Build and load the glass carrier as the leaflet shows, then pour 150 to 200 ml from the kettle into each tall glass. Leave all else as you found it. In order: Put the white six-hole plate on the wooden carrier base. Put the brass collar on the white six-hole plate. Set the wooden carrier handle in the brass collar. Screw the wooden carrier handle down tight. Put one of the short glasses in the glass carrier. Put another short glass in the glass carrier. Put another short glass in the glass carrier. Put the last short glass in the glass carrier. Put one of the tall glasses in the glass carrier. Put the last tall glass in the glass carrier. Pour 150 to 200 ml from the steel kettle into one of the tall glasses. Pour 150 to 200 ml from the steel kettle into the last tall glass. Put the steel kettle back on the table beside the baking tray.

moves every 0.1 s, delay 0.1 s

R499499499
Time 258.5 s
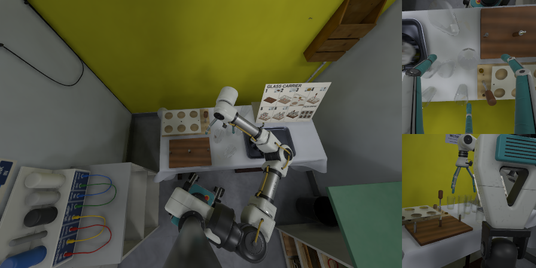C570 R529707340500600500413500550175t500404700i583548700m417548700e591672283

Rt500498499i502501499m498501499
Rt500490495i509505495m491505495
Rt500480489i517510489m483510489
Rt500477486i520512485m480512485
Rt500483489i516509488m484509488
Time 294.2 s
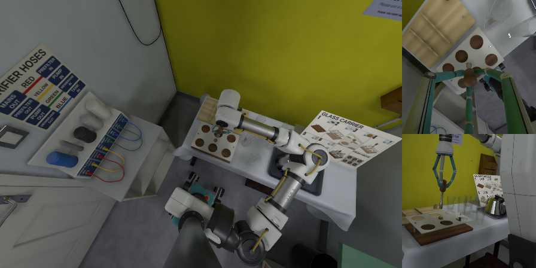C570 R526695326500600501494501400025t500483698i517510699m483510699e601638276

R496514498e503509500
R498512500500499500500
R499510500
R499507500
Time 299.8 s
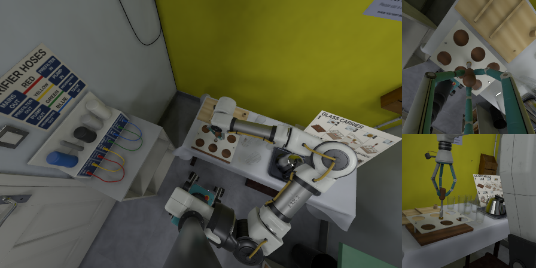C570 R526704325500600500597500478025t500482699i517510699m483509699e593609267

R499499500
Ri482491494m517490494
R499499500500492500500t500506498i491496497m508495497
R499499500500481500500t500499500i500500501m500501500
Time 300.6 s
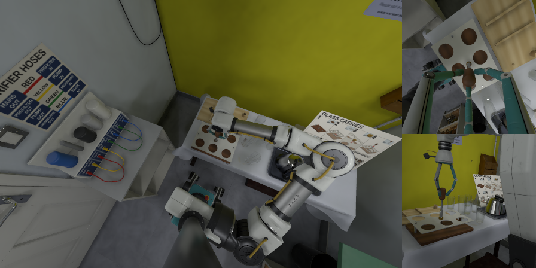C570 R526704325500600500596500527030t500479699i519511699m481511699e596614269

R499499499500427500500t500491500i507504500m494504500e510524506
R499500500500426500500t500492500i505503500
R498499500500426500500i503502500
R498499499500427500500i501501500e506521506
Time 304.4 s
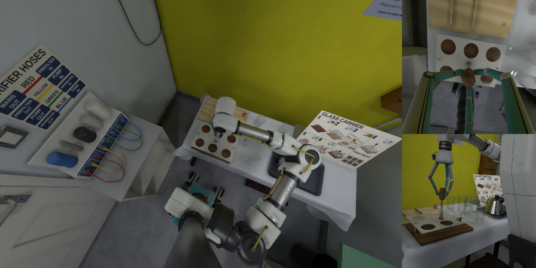C570 R526704325500600500570500429026t500480699i516509699m483510699e601648277

R498499500500526500500
R499499500500545500500e502492497
R499499500501559500500
R498499499501568500500
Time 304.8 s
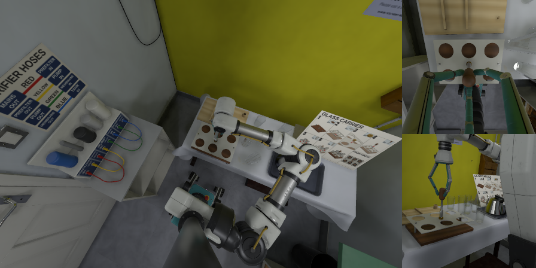C570 R526704325500600500552500414025t500481698i516509699m484510698e601647277

R498500499500572500500e501488497
R498499499500573500500
R498499500500574500500m516488494
R499500500500574500500
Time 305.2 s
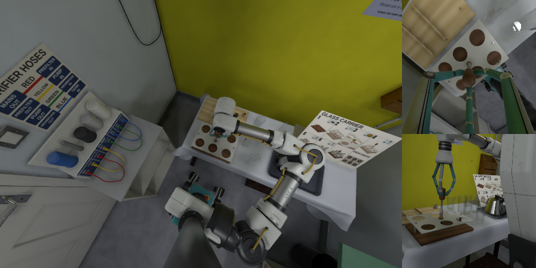C570 R525705325500600500477500403025t500481698i516509699m484510698e601643276

R499500500501574500500e500488497
R499499500501573500500
R499499499500573500500
R499499500500574500500e501484495
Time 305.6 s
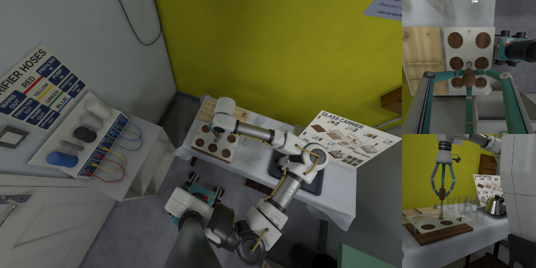C570 R525705326501600501409501459025t500481698i516509699m484510699e601638275

R499499500500574500500
R499499500501574500500
R498499499501574500500
R499499499501574500500e498485496
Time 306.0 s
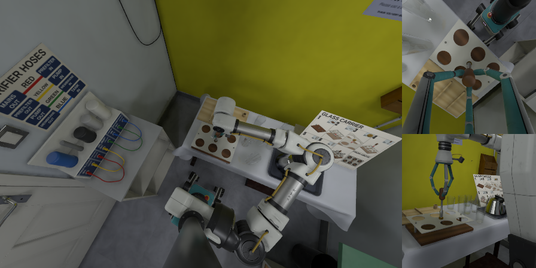C570 R526705325501600501408501539025t500481698i516509699m484510699e601632274

R499499499500574501500
R499499499500574501500e499483494
R499499499500574501500
R499499499500573500500e496481495
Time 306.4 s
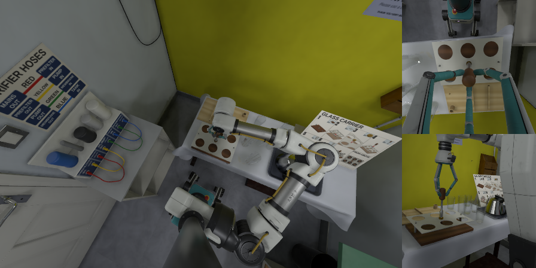C570 R526705325500600500456500590025t500481698i516509699m484510699e600629273

R499499499500573500500
R499499500500574500500
R499499500500574500500e493479495
R499499500500574500500
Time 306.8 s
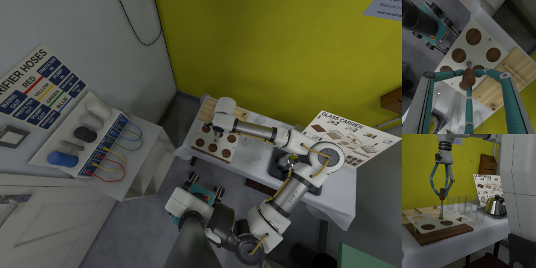C570 R526705325500600500545500589025t500481698i516509699m484510698e598621271

R498500499501574500500
R499500499501574500500
R499499499500571500500m516487494e491479494
R498499500500559500500
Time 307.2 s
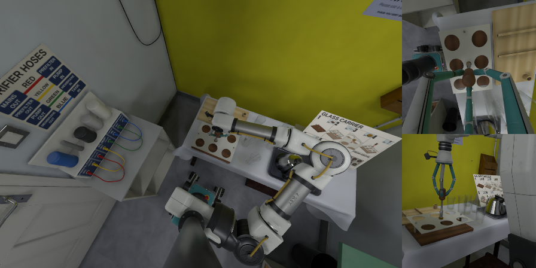C570 R526705326500600500593500537025t500481698i516509699m484510698e596616270

R498499500500544500500
R498499500500527500500
hold
hold
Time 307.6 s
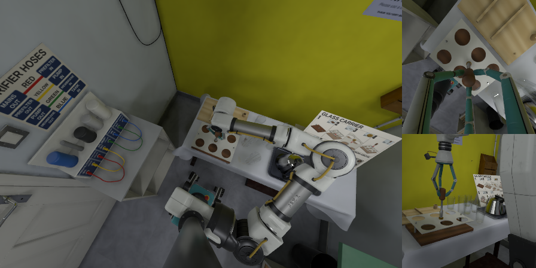C570 R526705325500600500598500480025t500481698i516510699m483510699e594610268

hold
hold
R499499499500498500500t500513497m515488494
R499499499500488500500t500506498i492495497m507494497
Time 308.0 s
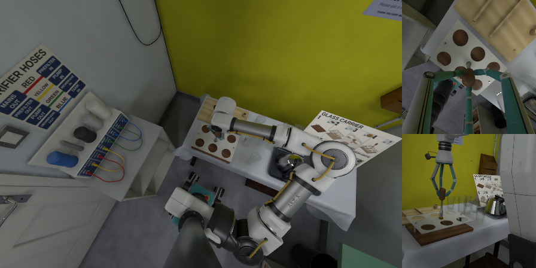C570 R525705325500600500598500478025t500481699i516510699m483510699e593610268

R498499500500475500500t500500499i501500500m500501500
R498499500500457500500t500499500i501500500m499501500
R498499500500443500500t500499500i502500500m499501500e509519505
R499499499500433499500t500498500i501500500m499501500
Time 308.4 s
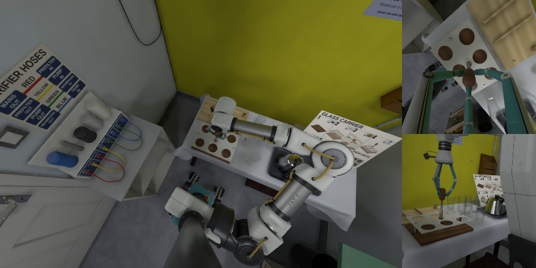C570 R525705326500600500599500517029t500479699i518511699m481510699e596614269

R499499499500429499500t500497500i502501500m498502500
R499499499500427500500t500493500i506503500m494504500e509522505
R499499500500426500500t500494501i506503500
R499499500500426500500t500496501i505502500
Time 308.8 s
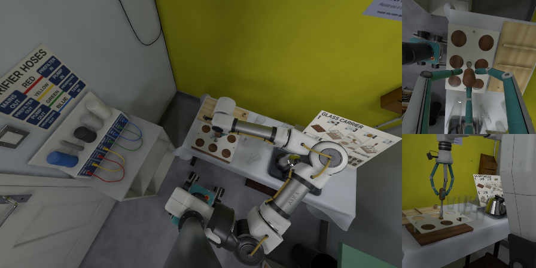C570 R526705326500600500565500576039t500474699i522513699m477513699e598619271

R499500500500426500500t500498501
R499500500500427499500e506519504
R499500500500427499500
R499499499500427499500
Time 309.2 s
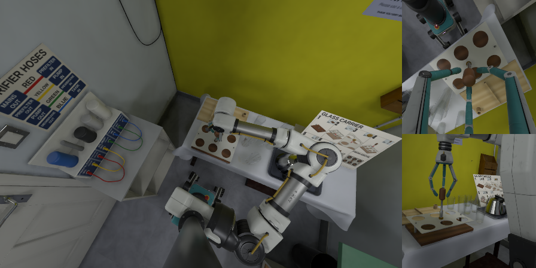C570 R526705326500600501478500598045t500471700i525514699m475515699e600627272

R498499499500426499500e505518503
R498499499499426499500
R498499499499426499500
R498499500500426500500e503517503
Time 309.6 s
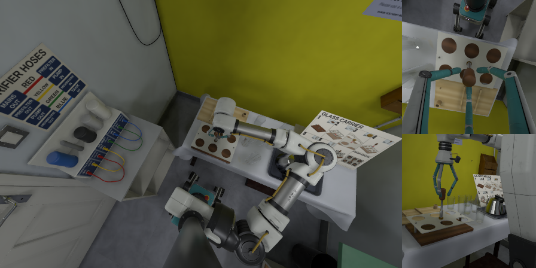C570 R525705326501600501414500550045t500471700i525514699m475515699e601633274

R499500500500426500500
R499499499500427500500
R499499499500427499500e503516502
R499499499500427499500
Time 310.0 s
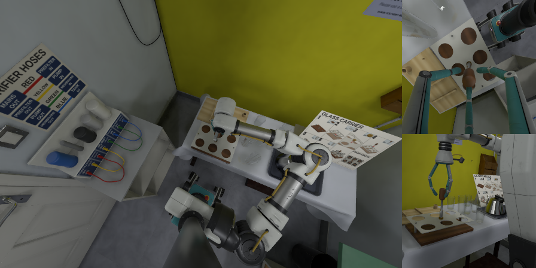C570 R525705325500600501404500471045t500471700i525514699m475515699e602638275

R499499499500426499500e501513502
R499499499500426499500
R498499500500426499500
R498500500500426500500
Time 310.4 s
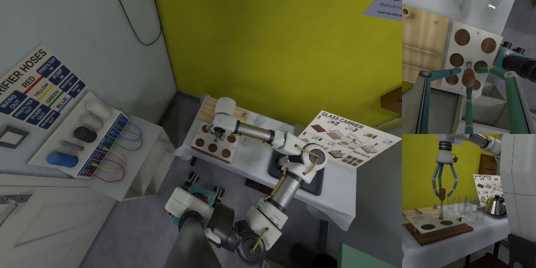C570 R526705325500600501456501410045t500471700i525514699m475515699e602643276

R498499500500426500500e500512502
R499500500500427500500
R499498500500429499500
R499499499500439499500
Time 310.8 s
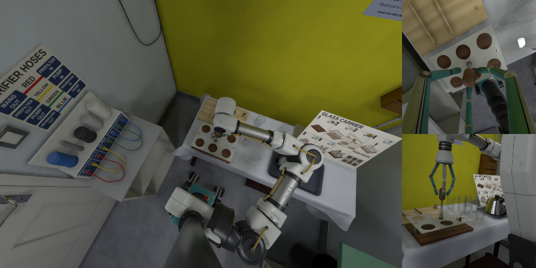C570 R526705325500600500526501403045t500471700i525514699m475515699e602646276

R499499500500453499500
R498499500500471500500
R498499500500485500500
hold
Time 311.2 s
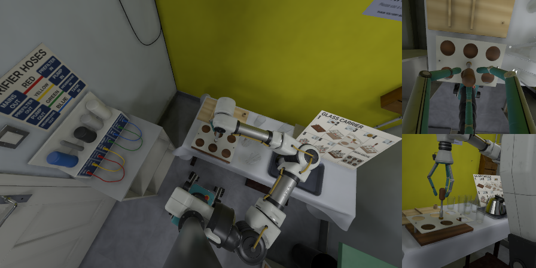C570 R526705326500600500570500429045t500471700i525514699m475515699e601649277

hold
R499499499
hold
Rt500506500i496498501m504498501
Rt500512500i491495501m509495501
Ri490495500m509494500
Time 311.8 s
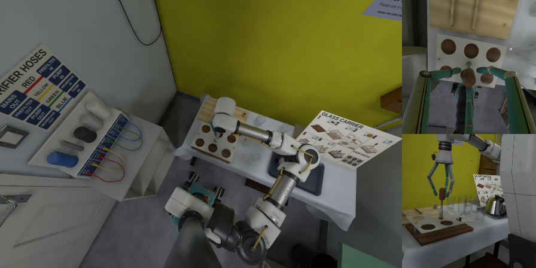C570 R526705325500600500571500430043t500472700i524514699m476514699e601649277

Rt500505499i493496498m506496498
Rt500509496i489494495m511493495
Rt500515495i483490493m518490493
R499499500500506500500t500515495i483490493
R499499500500517500500e502495498
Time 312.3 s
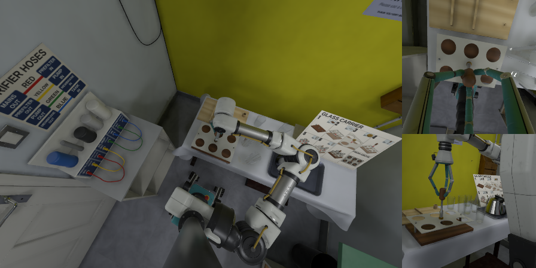C570 R526705325500600500570500429025t500482699i517510699m483510699e601649277

R499498500500534500500t500513496m517490494
R499498500500551500500
R499498500500563500500m516489494
R499499499500570500500e501489497
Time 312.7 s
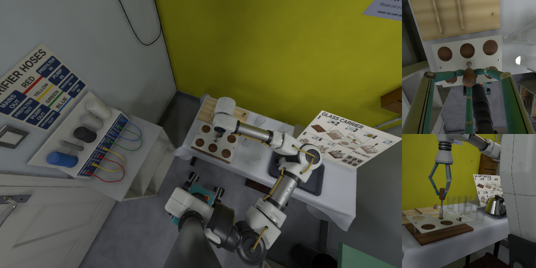C570 R526705325500600500539500408025t500482699i517509699m484510699e602647276

R499499499500572500500
R498498499500573500500
R498498499500574500500
R498499499500574500500e500486497
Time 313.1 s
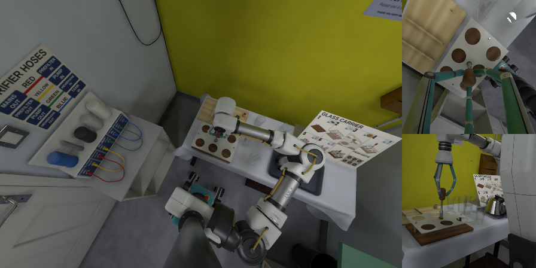C570 R526705325500600500452500412025t500482699i517509699m483510699e602643276

R498499499500574500500
R499498499501574500500
R499499500500574500500
R499498500500574500500e500485496
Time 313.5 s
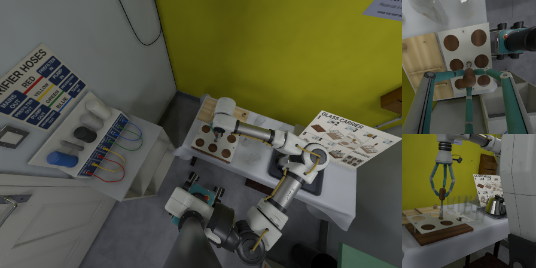C570 R525705325500600501403500476025t500482699i517509699m483510699e602638275

R499499500500574500500
R498499500500573500500
R499499499500573500500e500484495
R499499499500574500500
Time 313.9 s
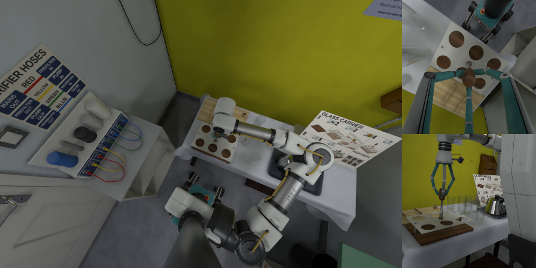C570 R526705325500600500411500545025t500482699i517509699m483510699e601634274

R499498500500574500500
R499498500501574500500
R499498500501574500500e497482495
R499499499501574500500
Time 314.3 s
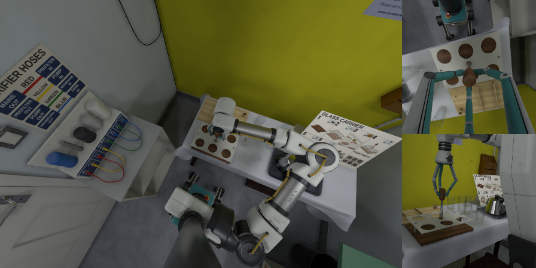C570 R525705325501600500473500596025t500482699i517509699m484510699e600629273

R499499499500574500500
R499499500500573500500e495481495
R499499500500573500500
R499499500501574500500
